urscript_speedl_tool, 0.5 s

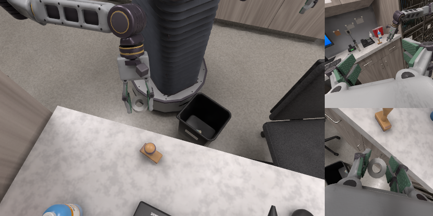R -69 526 271, 7 82 -56, -99 -2 -15, 50. L 376 387 563, -72 7 -69, -70 3 72, 112. Camera 1458, 0 90 44, 100 0 0

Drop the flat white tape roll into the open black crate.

speedl(in_tool([-0.144, -0.188, 0.064, 0.35, -0.01, -0.52]), a=5) # right
rq_move(162) # right
speedl(in_tool([0.000, 0.000, -0.001, 0.00, 0.00, 0.00]), a=5) # left
rq_move(0) # left
